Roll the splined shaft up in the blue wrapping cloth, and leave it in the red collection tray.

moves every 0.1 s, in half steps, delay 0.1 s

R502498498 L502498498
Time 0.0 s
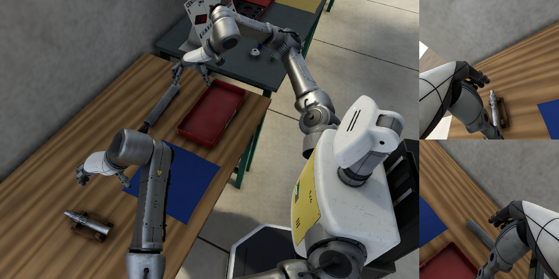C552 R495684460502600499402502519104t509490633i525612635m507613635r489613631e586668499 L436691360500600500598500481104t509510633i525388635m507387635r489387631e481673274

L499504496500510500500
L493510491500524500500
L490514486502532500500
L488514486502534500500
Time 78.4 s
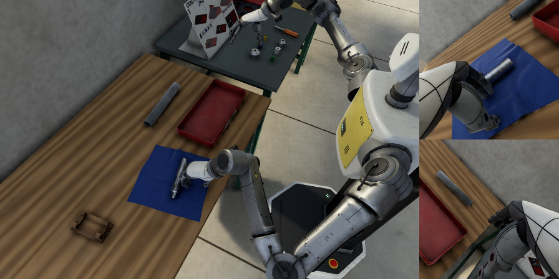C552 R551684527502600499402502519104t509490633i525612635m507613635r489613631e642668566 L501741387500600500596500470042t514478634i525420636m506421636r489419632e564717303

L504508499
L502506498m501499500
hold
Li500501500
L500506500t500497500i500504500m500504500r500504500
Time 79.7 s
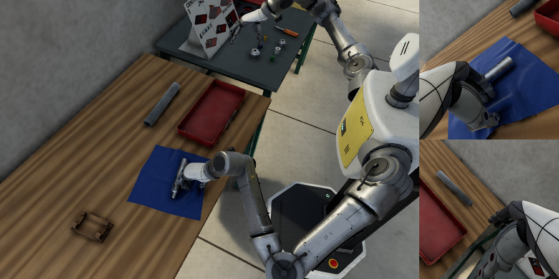C552 R551684527502600499402502519104t509490633i525612635m507613635r489613631e642668566 L498742388499600500596501470025t515473634i525432636m507432635r489434632e563717304

L496506499t501494500i500506500m500505500r500506500
L496506501t501494500i500506500m500505500r500506500
L496506501t501494500i500507500m500505500r500506499
L496506499t501494500i500507500m500505500r500506499
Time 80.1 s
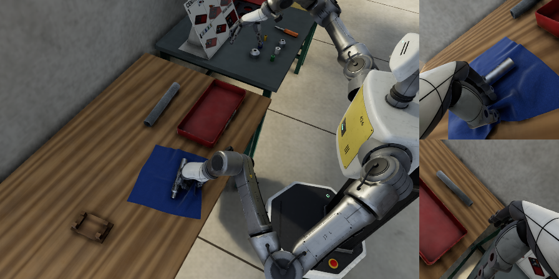C552 R551684527502600499402502519104t509490633i525612635m507613635r489613631e642668566 L497742388499600500596501471015t515468635i525438636m507438635r489440632e562717305

Lt501494500i500507500m500505500r500506500
Lt501494500i500507499m500505500
Lt501494500i500507498m500505500r500504500
Lt501494500m500506500
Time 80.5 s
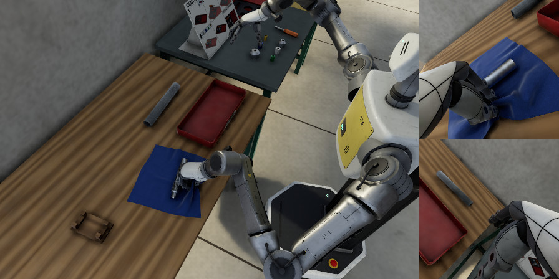C552 R551684527502600499402502519104t509490633i525612635m507613635r489613631e642668566 L496742388499600500596501471002t516462635i525445636m507444636r489447632e562717305

Lt501493499
Lt501492499
Lt501495499i499500500
Lt501488497i498504499m499504498
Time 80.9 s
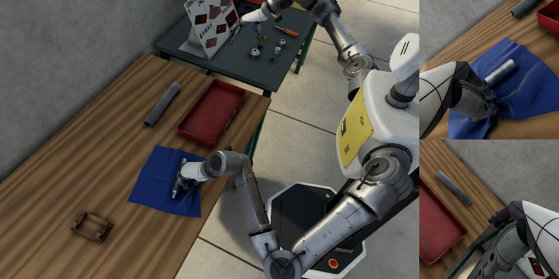C552 R551684527502600499402502519104t509490633i525612635m507613635r489613631e642668566 L496742388499600500596501470000t517460636i525446636m507447636r489449631e562717305

Lt502481493i497509496m499507496
Lt503477491i497512495m499508496
L500498498t503477491
L498488502t503477491
L495478505t503478492
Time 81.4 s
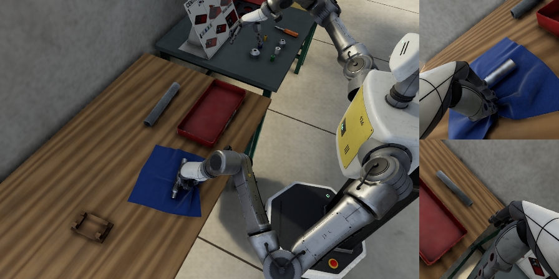C552 R551684527502600499402502519104t509490633i525612635m507613635r489613631e642668566 L496741389500600500596500470000t517459635i525447635m506447636r489449631e561717306

L487470506500500498500t503478492
L479466507t503478492
L464468509t503478492
L456474511t503478492
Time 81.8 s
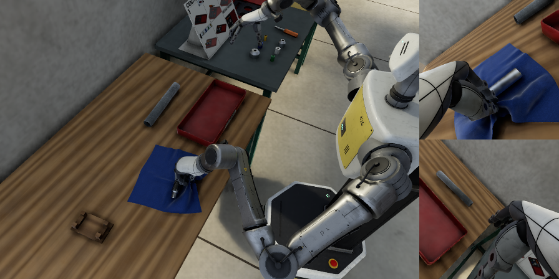C552 R551684527502600499402502519104t509490633i525612635m507613635r489613631e642668566 L491735390501600500596499470000t517459635i525447635m506447636r489449631e557712309

L449486515t503478492
L447498514t503478492
L447504516t503478492
L449508515t503478492
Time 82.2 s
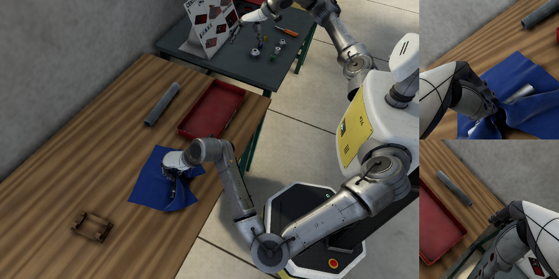C552 R551684527502600499402502519104t509490633i525612635m507613635r489613631e642667566 L477734395502600500595499470000t517459635i525447635m506447636r489449631e552710317

L457514514t503478492
L466520509t503478492
L477524507t502478492
L486528502t503478492
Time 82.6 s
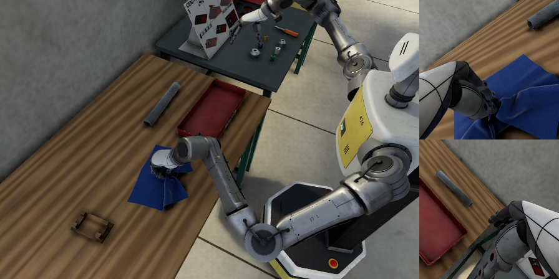C552 R551684527502600499402502519104t509490633i525612635m507613635r489613631e643667566 L470738397501600500595499470000t517458635i526447635m506447636r489449631e549710323

L494520501t502478492
Lt502478492
L505506497t502478492
Lt502478492
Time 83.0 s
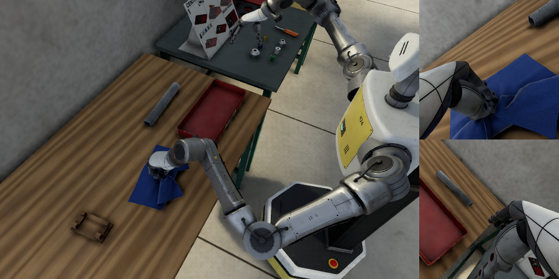C552 R551684527502600499402502519104t509490633i525612635m507613635r489613631e643667566 L469740397501600500596499470000t517458635i526446636m506446637r489449631e549711324

Lt502479492
Lt502479492
Lt502478492
Lt502478492
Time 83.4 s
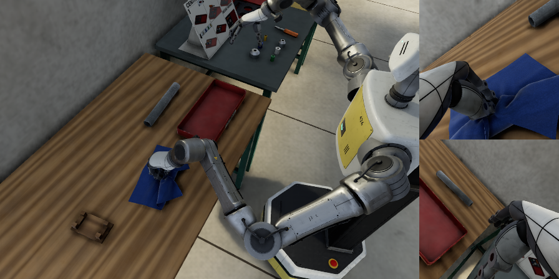C552 R551684527502600499402502519104t509490633i525612635m507613635r489613631e643667566 L469740397501600500596499470000t517458635i526446636m506446637r489449631e549711323

Lt502478492
Lt502478492
Lt502478492
L502502498t502481492i497510496m500507496r500499500
L500502500t501491496i498501499m500499498r500493501
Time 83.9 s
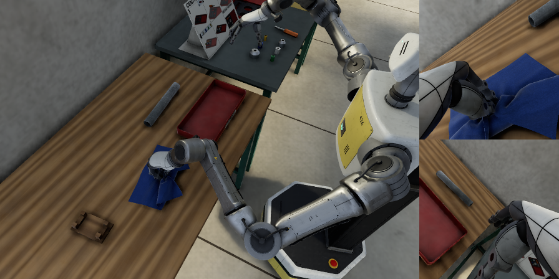C552 R551684527502600499402502519104t509490633i525612635m507613635r489613631e643667566 L469740397501600500596499470000t517458635i526446636m507446637r489449631e549711324

L498500500t499503499i500491501m500489500r500485501
L498498500t499507499i499491499m499487500r500489500
L498486498t498510500i500487499m499488499r500492499
L501468492502500502500i500492499m500495499r500496499
